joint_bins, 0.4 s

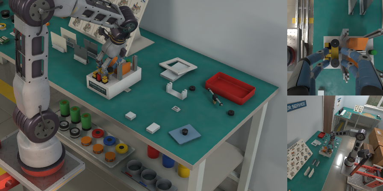R joints 11 0 120 24 66 -23, 694 20 121, 0 38 -93, 100 1 0, 29, tips 18 -23 147, 18 23 147, -18 23 146, -18 -24 146. Torso joints 156. Base. Camera -389 -1053 1100, 62 51 -59, 64 -76 2

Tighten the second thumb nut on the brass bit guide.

127 133 122 122 139 101 60 128 128 128 128 128 128 128 128 128 128 128 128 128 128 128 128
